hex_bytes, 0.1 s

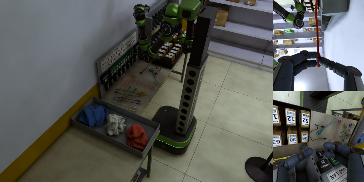R 323 1176 2114, -31 88 -36, -21 -43 -88, 24, tips 0 -21 129, 12 20 131, -12 20 131. L 87 775 1963, 51 15 85, -84 -15 53, 2, tips 0 9 127, 12 -10 131, -12 -10 131. Base. Camera 1490, 1 67 74, 100 -1 0

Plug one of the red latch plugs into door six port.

800800800800800800CF6800800800800800800800800800800800800800800800FFF800800800800800800800800800800800800
